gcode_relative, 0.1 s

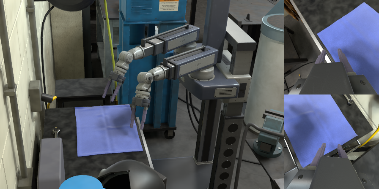R 582 232 64, 45 42 -79, 82 -55 17, 41. L 470 507 56, 23 52 -82, 87 -49 -6, 41. Camera 748 2061 1137, -16 -85 -50, -99 17 4

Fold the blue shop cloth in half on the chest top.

T1 G91 G1 X-15.4 Y0.9 Z-1.1 A-4.6 B-2.6 C2.6 S40.6
T2 G91 G1 X-1.6 Y16.7 Z-3.4 A-5.2 B-4.0 C2.7 S41.2
